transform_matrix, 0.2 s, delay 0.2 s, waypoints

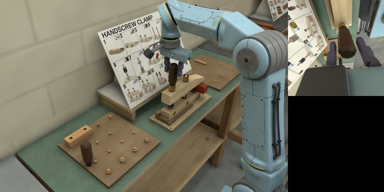R 480 -114 219, 0 0 -100, -100 -2 0, 43. Base. Camera 16 562 665, 53 -63 -57, -76 -65 0
matrix: 0.021 -1.000 -0.004 0.480 -1.000 -0.021 0.004 -0.114 -0.004 0.004 -1.000 0.219; gripper: 0.043
base: 0.000 0.000 0.000

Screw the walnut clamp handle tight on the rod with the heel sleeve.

matrix: 0.752 -0.659 -0.003 0.471 -0.659 -0.752 0.007 -0.100 -0.006 -0.003 -1.000 0.219
